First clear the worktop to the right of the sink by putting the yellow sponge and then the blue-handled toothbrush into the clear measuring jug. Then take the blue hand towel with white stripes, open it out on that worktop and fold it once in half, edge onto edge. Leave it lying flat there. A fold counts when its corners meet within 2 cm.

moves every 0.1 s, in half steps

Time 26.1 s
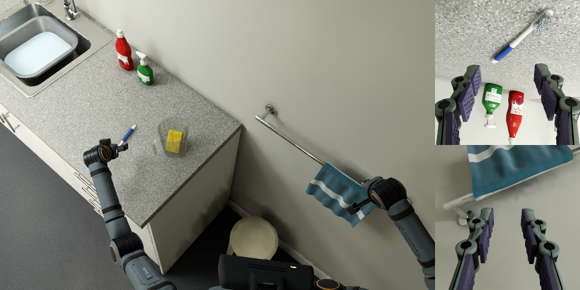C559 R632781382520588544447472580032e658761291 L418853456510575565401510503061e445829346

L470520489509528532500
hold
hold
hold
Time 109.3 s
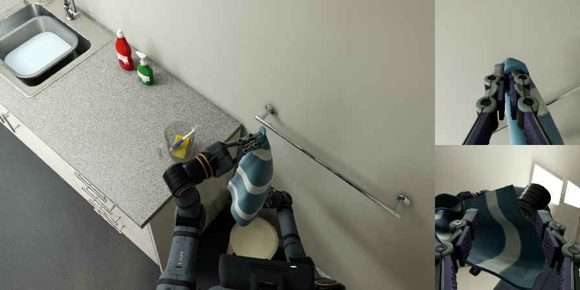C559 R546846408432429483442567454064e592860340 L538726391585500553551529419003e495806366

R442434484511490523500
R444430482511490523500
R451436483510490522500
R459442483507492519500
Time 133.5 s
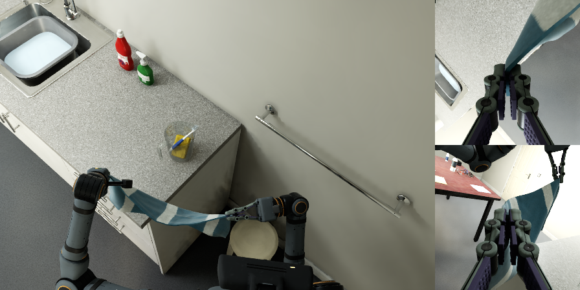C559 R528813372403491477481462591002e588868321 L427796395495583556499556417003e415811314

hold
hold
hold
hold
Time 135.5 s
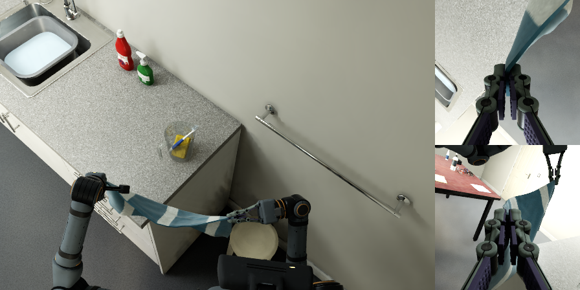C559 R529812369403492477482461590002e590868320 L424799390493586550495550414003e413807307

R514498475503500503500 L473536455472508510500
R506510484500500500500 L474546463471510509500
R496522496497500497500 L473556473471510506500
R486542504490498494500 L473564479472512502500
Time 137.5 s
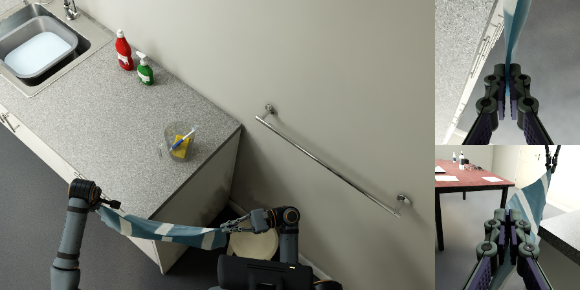C559 R525838370403497477477487596002e585869308 L414832386494598521478520404003e412809300

hold
hold
hold
hold
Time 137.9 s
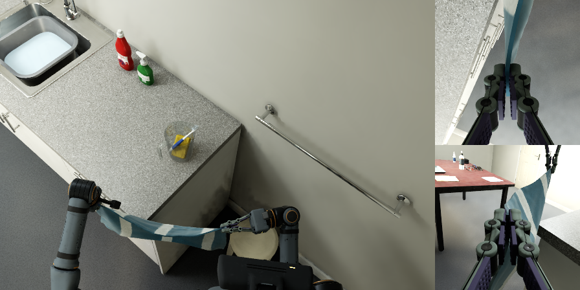C559 R525838370403497477477487596002e585869308 L414832386494598521478520404003e412809300

hold
hold
hold
R500502503499500501500 L497502503
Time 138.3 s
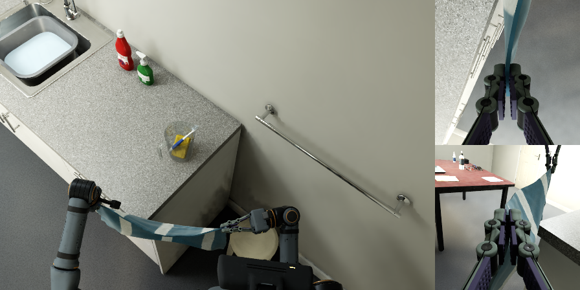C559 R525838370403497477477487596002e585869308 L414832386494598521478520404003e412809300

R496506507497500500500 L495506512500500503500
R491512513494500500500 L492512525
R488518519490500499500 L488518538500500506500
R486524528487498499500 L488524550502502507500
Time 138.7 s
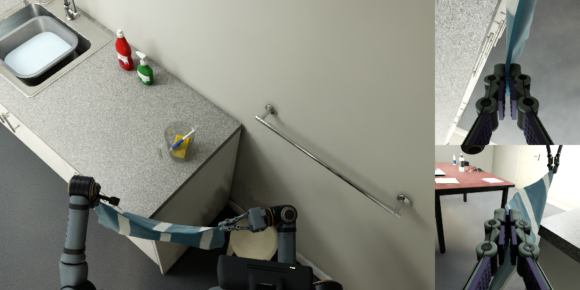C559 R523840373403496477477490597002e583869309 L412835391493597522478520404003e416819307

R484530534483498501500 L487528560505502507500
R484534539482496503500 L486530567506504508500
R483538544480494501500 L486530573506504508500
R482540548480492498500 L486528576502504510500
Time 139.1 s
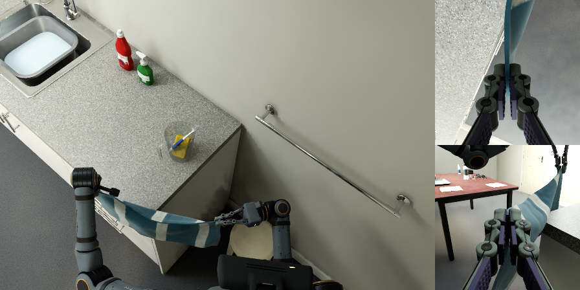C559 R520847380404492474474501596002e581868314 L409840403491596525476522406003e424829320

R480540549481492497500 L489528579499504510500
R480538547483494495500 L494528580496506510500
R483536544484496494500 L495528578496508510500
R484534539484496494500 L498526578499508510500
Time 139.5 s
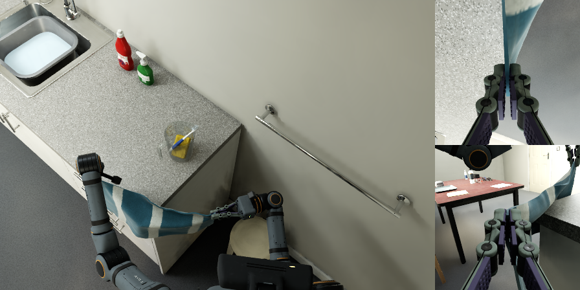C559 R516854389405491471470511595002e580866323 L408846417488597523471518406003e436831336

R485532535485494492500 L498528578503508508500
R483530531491486486500 L501528578508510509500
R482526527497478479500 L503530578510512509500
R482524527500486479500 L505530579513514512500
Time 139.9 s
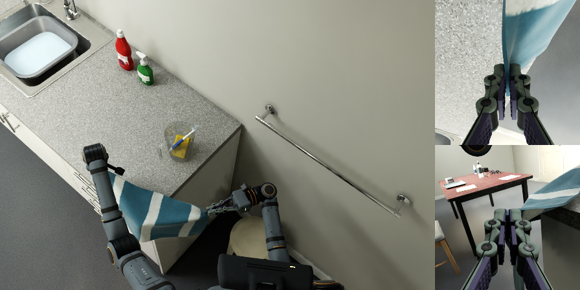C559 R513859394407496462462519591002e579862333 L408851431485595526465520408003e443828345

R486524528500500482500 L506530578516516515500
R489522528502512486500 L508528576518520519500
R490520529503516487500 L509526575520524523500
R491518532505516488500 L510524576522530527500
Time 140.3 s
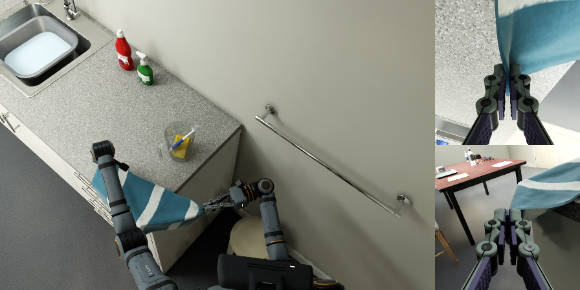C559 R511863400406505467469521593002e578860337 L409857445480591537452524416003e449827350

R491520535504516490500 L513526576523532531500
R494518534504516493500 L516526576525536535500
R495516533504518493500 L519526575525536538500
R496514531505520494500 L520522571525538538500
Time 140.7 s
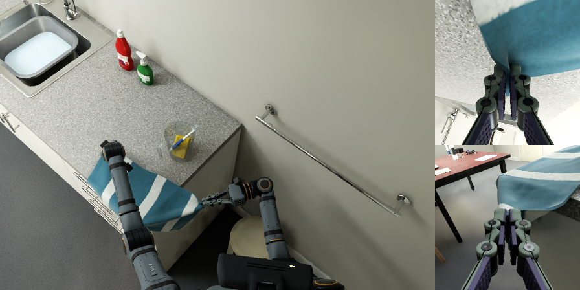C559 R509867406403511476479520596002e578859339 L411862458472580554432523431003e454829352

R499512528507522493500 L521520567525536538500
R500510527507520495500 L521518558522534535500
R501508523505516497500 L520516550520530531500
R501506520504514498500 L517512541517524526500
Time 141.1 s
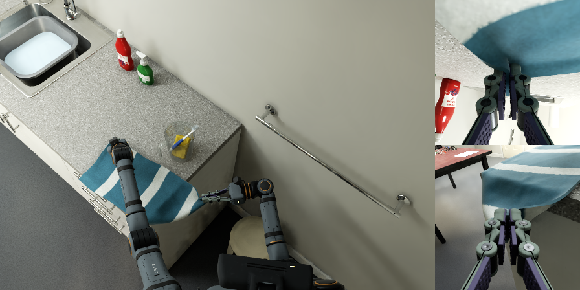C559 R509869410402514486489517598002e578860337 L415865468470568567417516446003e458831352

R501504517503512497500 L513510533514520520500
R502502513 L512506526510516516500
R502500507503506500500 L508502518508512512500
R502500504503504500500 L505500510
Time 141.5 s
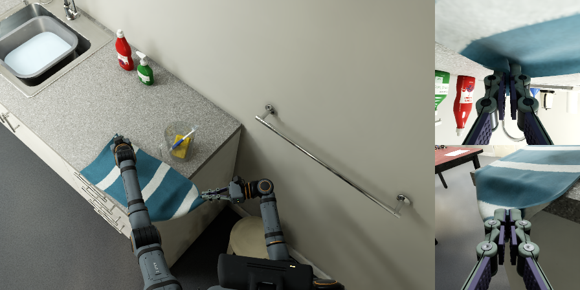C559 R509870413401515492495516599002e578860337 L417867474470560574411510456003e459830354

hold
hold
hold
hold
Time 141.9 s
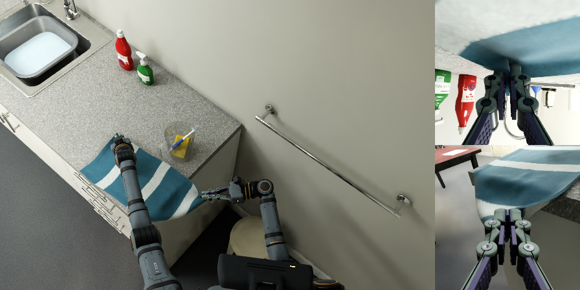C559 R508870414401516493495515599002e578860337 L417868475470559575410510457003e460830354

hold
L502496494501502501500
hold
hold
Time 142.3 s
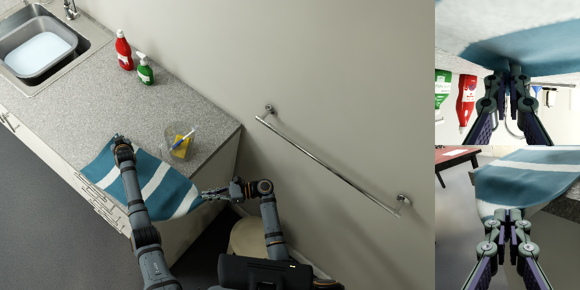C559 R508870414401515493495515599002e578860337 L417868474471559576410510458003e459830354

L503494497
hold
hold
L503496497
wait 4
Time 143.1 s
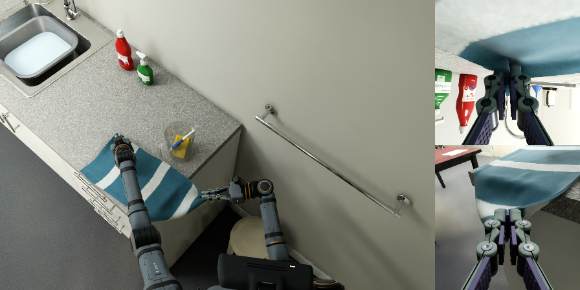C559 R508870414401515493495515599002e578860337 L416867474471559576410510458003e459830354

hold
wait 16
L503496497500500500531
hold
hold
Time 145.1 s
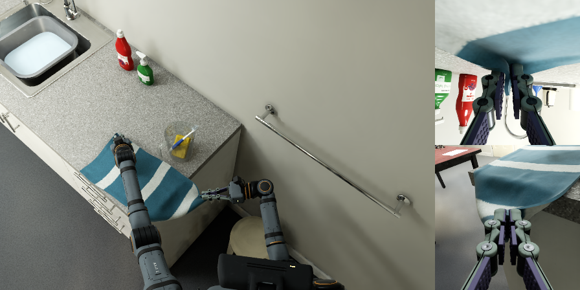C559 R508870414401515493495515599002e578860337 L416867474471559576410510457008e459830354

hold
hold
L502496494
hold
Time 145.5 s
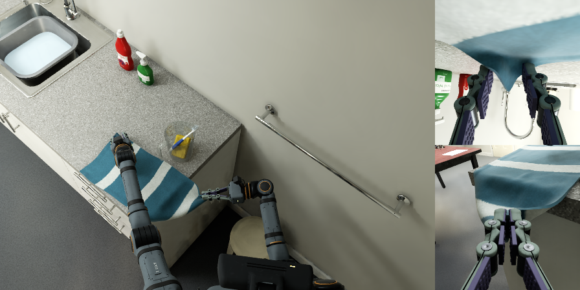C559 R508870414401515493495515599002e578860337 L416867475471559576410510458034e459830354

L504488496501498499500
L505478497501496496500
L507460495505486483500
L508442491508474467500
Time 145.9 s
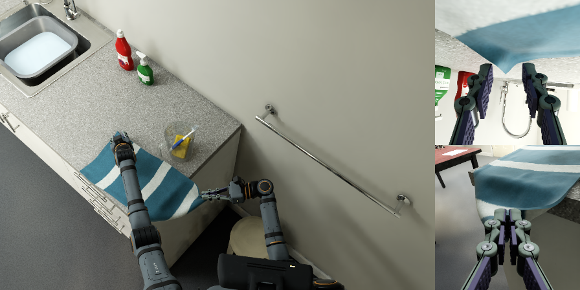C559 R508870414401515493495515599002e578860337 L417865474471559575412513455034e459830354

L509428484511454445500
L507420477512438426500
L498420466512428414500
L487424457513422410500
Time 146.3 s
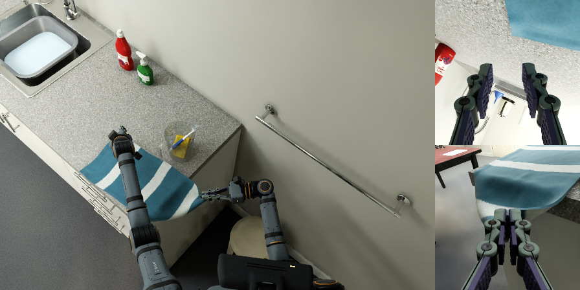C559 R509870414401515493495515599002e578860337 L417852471471566570442546433034e458828354

L475432443512418411500
L468436434510416413500
L464442429508416416500
L466448430506414417500
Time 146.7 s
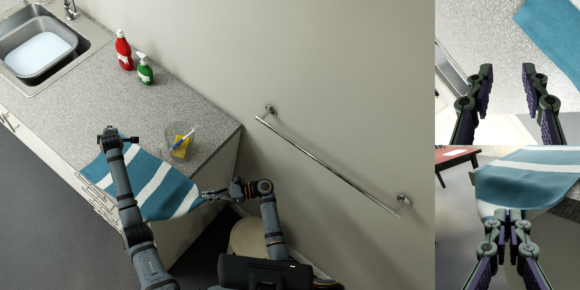C559 R508870414401515493495515599002e578860337 L412841461476575561510564424034e452824354

L470456431505412419500
L473460434502410422500
L475462435501410426500
L479468436500410428500
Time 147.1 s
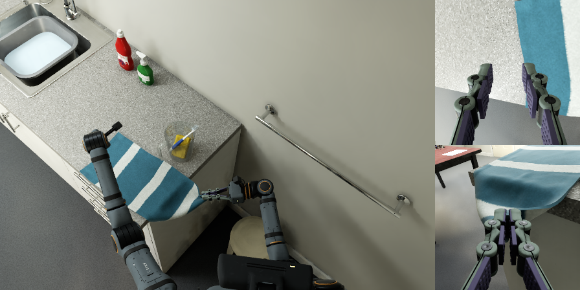C559 R508870414401515493495515599002e578860337 L407834450484584552572546448034e446819352

L482474442499408432500
L486480450499408435500
L489486461499418446500
L494490471499434459500
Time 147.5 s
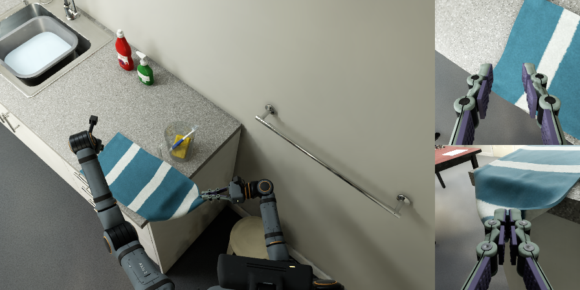C559 R508870414401515493495515599002e578860337 L404831442491588546598515490034e442815350

L497494479498458475500
hold
hold
L503496497500498500500
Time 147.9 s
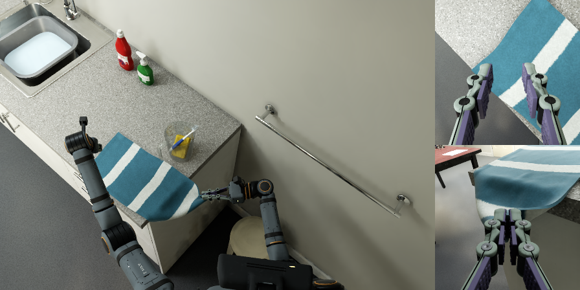C559 R508870414401515493495515599002e578860337 L403830440493590543599500514034e441814350

hold
hold
R503496497 L504498498
L504502498
Re499510504 L503510497e502508504
